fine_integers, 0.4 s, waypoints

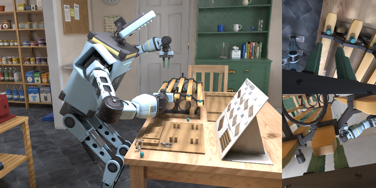R 418 -47 901, 1 100 0, -100 1 0, 15. L 351 556 986, 0 0 -100, 100 -1 0, 26. Base. Camera 595 -1508 1250, -21 95 -23, 98 21 -2
41770,-4659,90104,-12045,12090,12042,1460,35104,55551,98562,22255,22118,11,2556,0,0,0

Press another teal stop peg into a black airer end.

41764,-4689,88640,-12062,12151,12027,35,35115,55543,98561,22155,22212,0,2556,2,-10,-13
